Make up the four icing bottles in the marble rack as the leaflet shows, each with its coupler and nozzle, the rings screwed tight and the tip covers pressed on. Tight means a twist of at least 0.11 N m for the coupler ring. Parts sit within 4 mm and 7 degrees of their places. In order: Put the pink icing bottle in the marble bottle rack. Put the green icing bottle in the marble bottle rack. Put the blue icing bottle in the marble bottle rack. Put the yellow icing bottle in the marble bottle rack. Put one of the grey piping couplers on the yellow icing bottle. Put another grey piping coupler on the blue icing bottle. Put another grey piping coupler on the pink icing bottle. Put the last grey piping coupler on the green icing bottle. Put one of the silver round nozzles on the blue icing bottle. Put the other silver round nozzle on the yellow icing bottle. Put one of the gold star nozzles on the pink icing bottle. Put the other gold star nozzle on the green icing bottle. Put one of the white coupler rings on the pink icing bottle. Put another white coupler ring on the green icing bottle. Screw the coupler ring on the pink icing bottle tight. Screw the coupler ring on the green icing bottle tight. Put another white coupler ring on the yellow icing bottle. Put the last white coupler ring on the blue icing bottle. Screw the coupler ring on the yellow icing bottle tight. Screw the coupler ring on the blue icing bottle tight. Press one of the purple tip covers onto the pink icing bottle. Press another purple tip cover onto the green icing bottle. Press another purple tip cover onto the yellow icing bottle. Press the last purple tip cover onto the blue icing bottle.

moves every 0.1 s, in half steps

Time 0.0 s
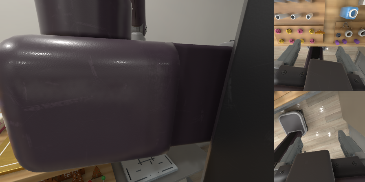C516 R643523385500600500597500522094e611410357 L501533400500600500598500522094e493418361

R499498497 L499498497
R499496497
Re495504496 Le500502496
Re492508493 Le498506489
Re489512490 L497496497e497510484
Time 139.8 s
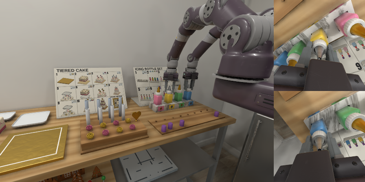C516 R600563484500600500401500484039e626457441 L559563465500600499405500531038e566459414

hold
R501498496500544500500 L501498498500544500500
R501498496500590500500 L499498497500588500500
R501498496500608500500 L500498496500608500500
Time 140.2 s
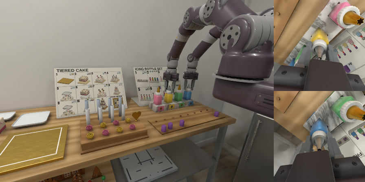C516 R600563484500600500403500526039e626457441 L559563465500600500426500567038e566459414

R501498498500608500500 L500498496500608500500
R499498497500608500500 L499498497500608500500
R499498497500608500500 L499498497500608500500
R499498497500610500500 L499498497500608500500
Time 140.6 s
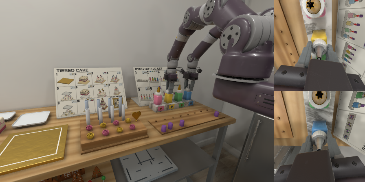C516 R600563484500600500442500581039e626457441 L559563465500600500485500599038e566459414

R498498499500610500500 L499498497500608500500
R498498499500610500500 L499498497500608500500
R500498500502608501500 L501498498500608500500
R500498500502610501500 L500498500500608500500
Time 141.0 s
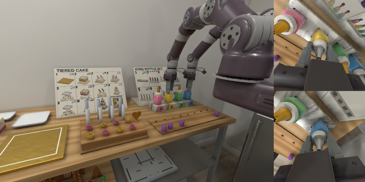C516 R600563484500600499529500596039e626457441 L559563465500600500568500573038e566459414

R500498500502610501500 L500498500500608500500
R500498500502608501500 L500498500500606500500
R500498500502608501500 L501498498502608501500
R500498500500608500500 L501500498502608501500
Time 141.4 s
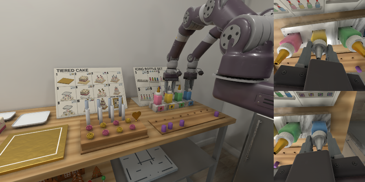C516 R600563485500600499584500554039e626457441 L559563465500600500599500512038e566459414

R500498500500608500500 L501500498502608501500
R500498500503608499500 L501498498500606500500
R500498500503610499500 L501498498500608500500
R501498498502610501500 L500498500500608500500
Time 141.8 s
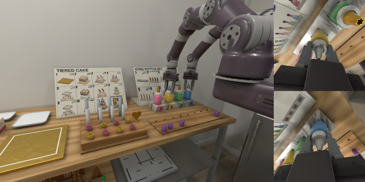C516 R600563485500600499595500469039e626458441 L559563465500600500573500431038e566459414

R501498498500610500500 L500498500502610501500
R501498498500612500500 L501498498502610501500
R501498498500610500500 L501498498502608501500
R503498497502608501500 L501498498500608500500
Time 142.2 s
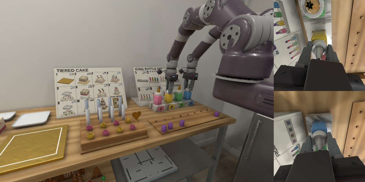C516 R600563485500600499543500410039e626458441 L559563465500600500501500400038e566459414

R503498497502610501500 L501498498500610500500
R503498499500608500500 L503498497502606501500
R501498498500610500500 L503498497502606501500
R501498498501610498500 L503498497500610500500
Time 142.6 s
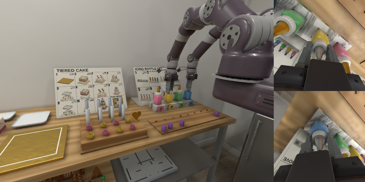C516 R600563484499600500465500406039e626457441 L559563465500600500430500429038e566459414

R501498498501602498514 L501500496500602500514
R503498499500570500509 L501500496501570498509
L501498498501526498500
R501498498500466500500 L500498500500466500500
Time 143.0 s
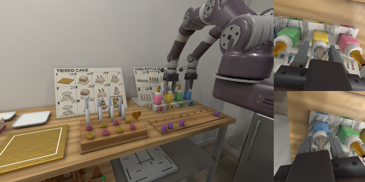C516 R600563485500600500432500427048e626457442 L559563465500600500408500460052e566459414

R499496497500414500500 L501500498500416500500
R501496498500390500500 L501498498500392500500
R501498496500388500500 L499498497500388500500
R501500496500388500500 L499496497500388500500
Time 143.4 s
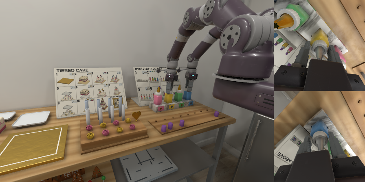C516 R600563485500600500504500400048e626457441 L559563465500600500462500408047e566459414

R501500498500384500500 L500498496500388500500
R501498498500386500500 L501496498500388500500
R501498498500388500500 L501498498500388500500
R501498498500388500500 L501498498500388500500
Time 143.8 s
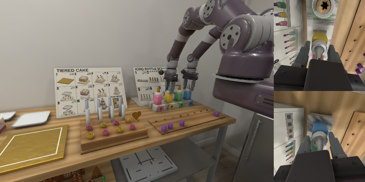C516 R600564485500600500577500436048e626457441 L559563465500600500542500409047e566459414

R501500498500386500500 L501498498500388500500
R501498498500388500500 L501498498500390500500
R501498498500384500500 L501500498500388500500
R501498498500386500500 L501500498500388500500
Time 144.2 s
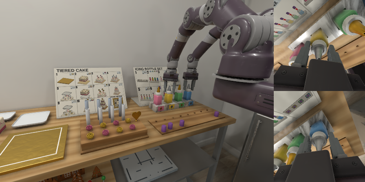C516 R600564485500600500599500514048e626457441 L559564465500600500595500469047e566459414

R499498497500386500500 L501498498500388500500
R499498497500386500500 L501496498500388500500
R499498497500386500500 L500498496500388500500
R501498496500388500500 L499498497500388500500
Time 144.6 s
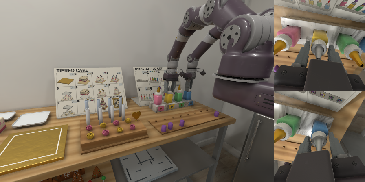C516 R600564485500600500556500583048e626458442 L559563465500600500588500548047e566459414

R501498496500388500500 L499498497500390500500
R501498498500388500500 L501498498500388500500
R501498498500388500500 L501498498500390500500
R501498498500388500500 L501498498500390500500
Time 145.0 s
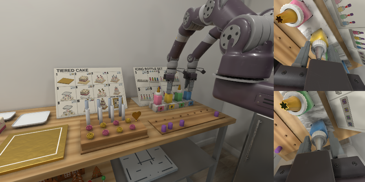C516 R600564485500600500477500597048e626458442 L559563465500600499525501597047e566459414

R501498498500386500500 L501500496502388501500
R499498497502386501500 L501500496502388501500
R499498497502386501500 L501498496500386500500
R501498498500386500500 L501496498500386500500
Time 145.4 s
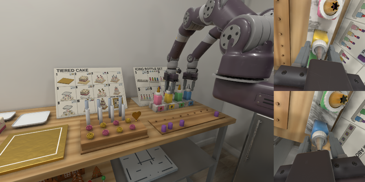C516 R600564484500600500419500558048e626458442 L559563465500600500455500589047e566459414

R501498498500394500460 L501498498500396500460
R501498498502434501460 L501500498500436500460
R501498496502478501460 L501500498500478500462
R501498496500500500490
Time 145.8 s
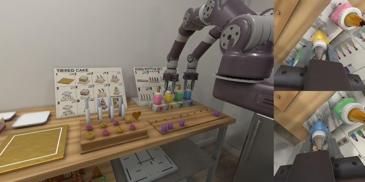C516 R600564484500600500401500512038e626458441 L559563465500600499418501557038e566459414

R501498498500502500490
R501498498500500500490
hold
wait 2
R501498498500546500500 L501500498502546501500
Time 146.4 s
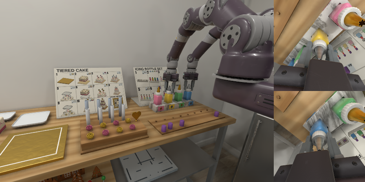C516 R600564484500600500401500512038e626458441 L559563465500600499418501558038e566459414

R500498500500592500500 L501500498502592501500
R500498500500610500500 L500500500500610500500
R501498498500610500500 L500500500500612500500
R501498498500610500500 L499498497500612500500
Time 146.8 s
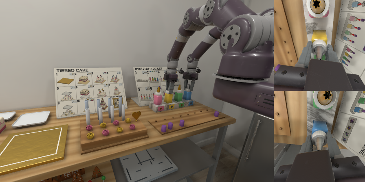C516 R600564484500600500442500581038e626458442 L559563465500600499487501599038e566459414

R500498500500612500500 L501498498502612501500
R500498500500612500500 L501498498500610500500
R500498500501612498500 L500498500500610500500
R500498500501610498500 L500498500501610498500
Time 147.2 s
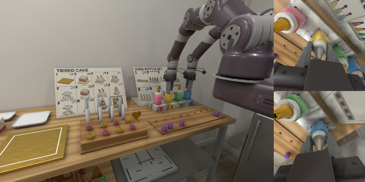C516 R600564485500600499510501600038e626458442 L559564465499600499555501583038e566459414

R500498500502610501500 L501498498501612498500
R502498501502612501500 L501500498500612500500
R502498501502612501500 L501500498500612500500
R500498500503610499500 L501500498500610500500
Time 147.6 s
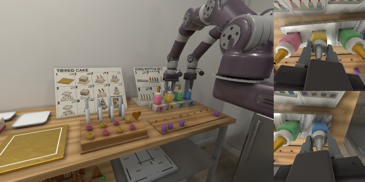C516 R600564485500600499585501552038e626458442 L559564465500600500600500506038e566459414

R500498500503612499500 L501500498500612500500
R500498500502610501500 L501500498500610500500
R503498499502610501500 L503500499500612500500
R503498499500610500500 L503500499500610500500
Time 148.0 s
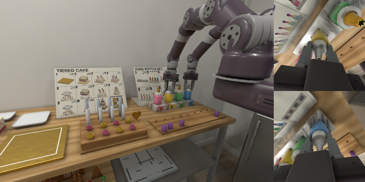C516 R600564485500600499599500484038e626458442 L559564465500600500579500439038e566459414

R501498498500606500500 L503500499500606500500
R501498498500582500500 L503500499500582500500
R501498498503558499500 L501500498500558500500
R501498498502544501500 L501500498500542500500
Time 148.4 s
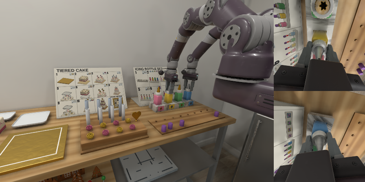C516 R600564485500600500569500428038e626458442 L559564465500600500526500404038e566459414

R501498498500540500500 L501500498500540500500
R500498500500540500500 L503500499500540500500
R500498500500540500500 L501500498500540500500
R500498500500530500500 L501500498500530500500
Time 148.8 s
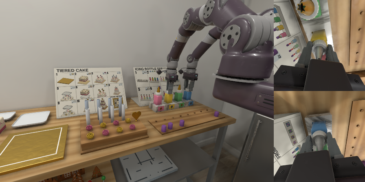C516 R600564485500600499549499413038e625458442 L559564465500600500501500400038e566459414

R501498498502520501500 L501500498500520500500
R501498498500496500500 L501498498500496500500
hold
hold
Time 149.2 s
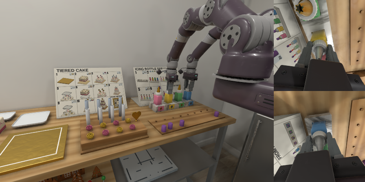C516 R600564485501600499546499411038e625458442 L559564465500600500499500400038e566459414

hold
hold
L501498498502516501500
L501498498500532500500
L501498498500540500500
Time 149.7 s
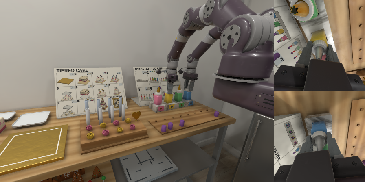C516 R600564485501600499546499411038e625458442 L559564465500600500492500400038e566459414

L501498498500494500500
hold
hold
L501498498502498501500
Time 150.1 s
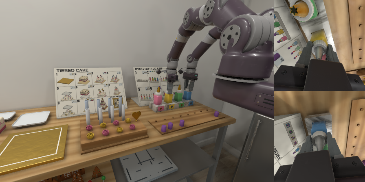C516 R600564485501600499546499411038e625458442 L559564465500600500491500400038e566459414

hold
R501498498500502500500
R501498498500510500500
R499498497500518500500
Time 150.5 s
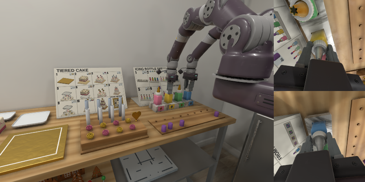C516 R600564485501600499545499411038e625458442 L559564465500600500491500400038e566459414

hold
hold
R501498498500502500515 L501498498500498500514
L501496498
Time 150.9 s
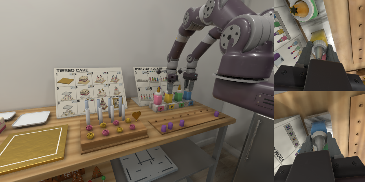C516 R600564485501600499539499408052e625458442 L559564465500600500491500400052e566459414

R503496499 L501494498
R503494499 L499494497
R501492498 L500490496
R501482498500498500500 L501468496500488500500
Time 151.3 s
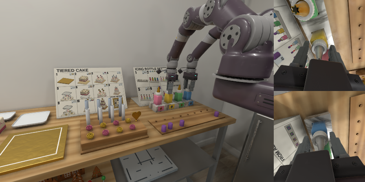C516 R600563485501600499538499408053e626458442 L559563465500600500492500400052e566458414

R501468498500494500500 L501444496500476500500
R501452496502492501500 L500432487500468500500
R501442496500490500500 L497436473500464500500
R499440497500490500500 L494456453500462500500
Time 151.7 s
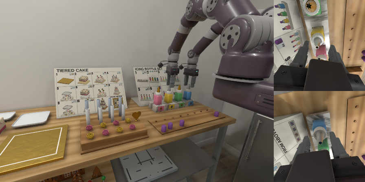C516 R600555485500600500543499410053e627452439 L559551463500600501513501401052e566449409

R497448497500490500500 L491480437500462500500
R488462491500488500500 L489502427498462499500
R479474488498484499500 L487516425498462499500
R468486484500480500500 L485524424498462499500
